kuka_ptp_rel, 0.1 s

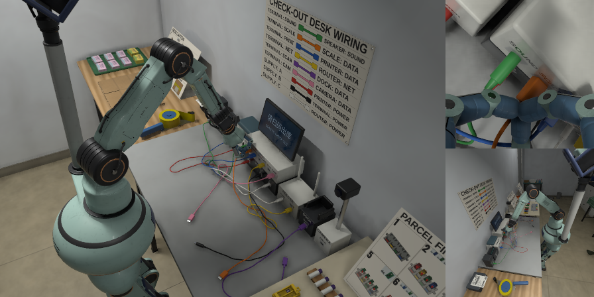R joints -16 40 109 99 -14 -13, 568 106 100, 45 -10 -89, 23 -95 22, 1, tips 0 -8 133, 6 3 130, -8 6 134. Torso joints 322. Base. Camera -78 -919 1112, 36 68 -63, 88 -47 0

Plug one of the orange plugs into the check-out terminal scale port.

PTP_REL {A1 -0.08, A2 -0.27, A3 0.52, A4 -1.06, A5 -0.01, A6 1.16}
GRIP(8.1)
SET_thumb({thumb_x 0.0, thumb_y -4.9, thumb_z 1.4})
SET_index({index_x 3.8, index_y 2.2, index_z 2.1})
SET_middle({middle_x -5.2, middle_y 3.2, middle_z 2.0})
